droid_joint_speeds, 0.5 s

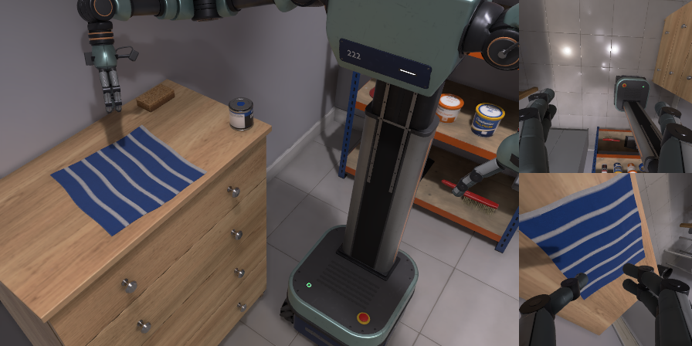R joints 19 69 80 88 -90 -67, 510 -543 178, 31 31 -90, 42 80 42, 45, tips 0 -32 146, 12 31 147, -12 31 147. L joints -7 141 118 -45 61 -70, 411 361 287, 0 0 -100, 0 -100 0, 126, tips 0 75 145, 12 -74 147, -12 -74 147. Torso joints 811. Camera 1059 356 854, -58 -45 -68, -60 80 -1

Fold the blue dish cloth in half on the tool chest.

[-0.22, 0.01, 0.07, -0.29, -0.19, -0.45, 0.64, 0.000, 0.000, 0.000, 0.000, 0.000, 0.000, 0.000, 0.000, 0.000, 0.00, 0.00, 0.00, 0.00, 0.00, 0.00, 0.00, 0.000, 0.000, 0.000, 0.000, 0.000, 0.000, 0.000, 0.000, 0.000, 0.000]
